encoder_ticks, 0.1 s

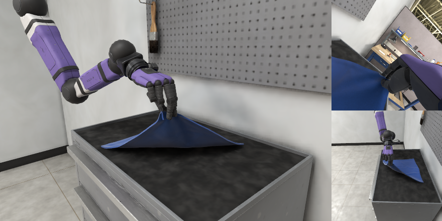R joints -21 26 98 37 -62 -23, 641 152 149, 37 1 -93, 93 4 37, 2, tips 15 40 122, 23 58 122, 7 55 125, -8 28 64, -17 31 56. Torso joints 389. Base. Camera 1088 -210 321, -76 60 -27, 62 78 -2
1804,2342,3162,2463,1346,1786,2,15,40,122,23,58,122,7,55,125,-8,28,64,-17,31,56,389,0,0,2048

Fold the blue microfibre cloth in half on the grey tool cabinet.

1809,2301,3274,2392,1304,1804,0,17,53,117,23,54,121,6,45,120,-8,29,63,-17,31,57,390,0,0,2048
